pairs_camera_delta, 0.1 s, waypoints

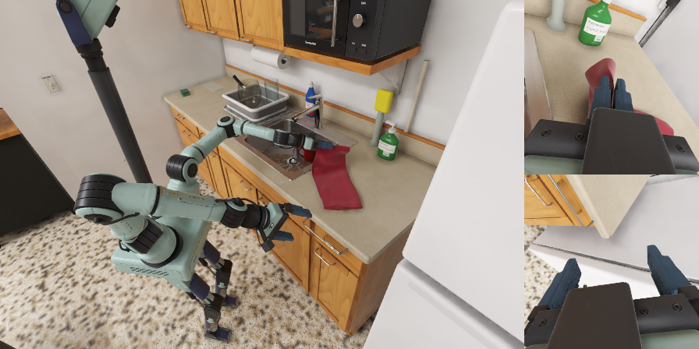R 109 156 805, 84 24 48, 47 -77 -43, 94. L 306 -132 1192, 98 14 12, 6 36 -93, 9. Camera 1706, -10 -77 -63

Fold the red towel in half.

R: position x=+0 y=-1 z=+0 | L: position x=+0 y=+13 z=-49 rotation rx=+22.5 ry=+4.8 rz=+1.0 grip=-9
